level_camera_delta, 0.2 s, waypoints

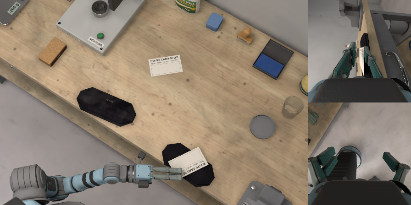R 149 1840 33, 0 100 0, 19 0 -98, 120. L 42 1824 415, 100 10 -2, -10 99 -7, 22. Camera 2759, -2 93 36, 100 2 0

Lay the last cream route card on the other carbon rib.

R500500500 L500500500500500500505
